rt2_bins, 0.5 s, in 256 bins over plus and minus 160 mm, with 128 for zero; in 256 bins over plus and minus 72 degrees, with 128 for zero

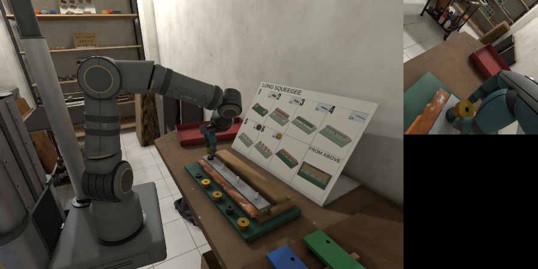R 376 91 936, 0 0 -100, -9 100 0, 12, tips 13 22 105, 12 55 106, 6 36 54. Base. Camera 176 -522 1280, 24 88 -40, 96 -29 -5

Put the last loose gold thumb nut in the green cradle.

0 103 135 127 128 128 128 255 128 128 128 128 128 128 128 128 128 128 128 128
